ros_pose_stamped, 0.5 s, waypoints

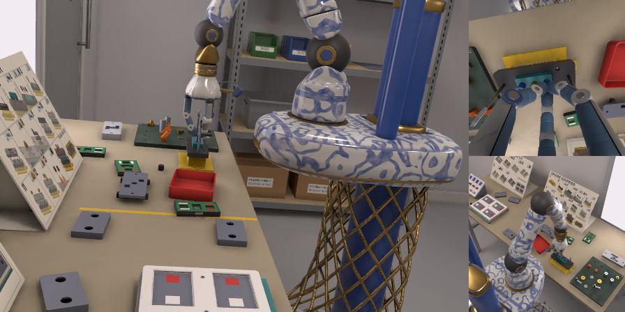R 360 -56 87, 0 0 -100, 69 72 0, 0, tips 0 -7 148, 7 4 148, -7 4 148. Base. Camera 570 1261 426, -22 -93 -29, -97 20 12
pose: {position: {x: 0.3596, y: -0.0560, z: 0.0866}, orientation: {x: -0.373, y: -0.928, z: 0.000, w: 0.002}}
gripper: {position: 0.0000}
thumb: {thumb_x: 0.0000, thumb_y: -0.0072, thumb_z: 0.1479}
index: {index_x: 0.0074, index_y: 0.0042, index_z: 0.1479}
middle: {middle_x: -0.0068, middle_y: 0.0044, middle_z: 0.1478}
base: {forward: 0.0000, left: 0.0000, turn_left: 0.000}

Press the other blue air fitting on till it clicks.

pose: {position: {x: 0.3596, y: -0.0560, z: 0.0746}, orientation: {x: -0.377, y: -0.926, z: 0.000, w: 0.000}}
thumb: {thumb_x: 0.0000, thumb_y: 0.0024, thumb_z: 0.1423}
index: {index_x: -0.0027, index_y: -0.0021, index_z: 0.1410}
middle: {middle_x: 0.0043, middle_y: -0.0023, middle_z: 0.1412}
base: {forward: 0.0004, left: 0.0000, turn_left: 0.000}
